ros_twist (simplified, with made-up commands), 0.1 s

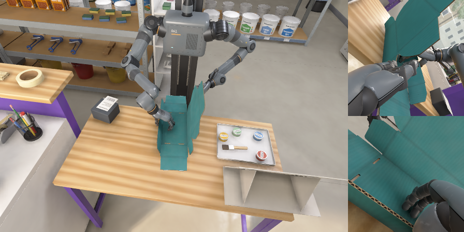R 607 -55 820, 1 -3 -100, -7 100 -3, 57, tips 17 10 123, 27 85 124, 6 83 124, -15 78 121. L 322 75 885, 5 -100 1, -96 -4 26, 45, tips 71 -88 86, 33 -143 96, 6 -155 99, -22 -147 93. Base. Camera 1391 75 1752, -68 -6 -73, -13 99 3

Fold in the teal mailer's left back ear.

right_twist: {linear: {x: 0.000, y: 0.000, z: 0.000}, angular: {x: 0.00, y: 0.00, z: 0.00}}
right_gripper: {position: 0.056}
right_thumb: {thumb_x: 0.000, thumb_y: 0.000, thumb_z: 0.000}
right_index: {index_x: 0.000, index_y: 0.000, index_z: 0.000}
right_middle: {middle_x: 0.000, middle_y: 0.000, middle_z: 0.000}
right_ring: {ring_x: 0.000, ring_y: 0.000, ring_z: 0.000}
left_twist: {linear: {x: 0.000, y: 0.000, z: 0.000}, angular: {x: 0.00, y: 0.00, z: 0.00}}
left_gripper: {position: 0.046}
left_thumb: {thumb_x: 0.000, thumb_y: 0.000, thumb_z: 0.000}
left_index: {index_x: 0.000, index_y: 0.000, index_z: 0.000}
left_middle: {middle_x: 0.000, middle_y: 0.000, middle_z: 0.000}
left_ring: {ring_x: 0.000, ring_y: 0.000, ring_z: 0.000}
cmd_vel: {linear: {x: 0.000, y: 0.000}, angular: {z: 0.00}}
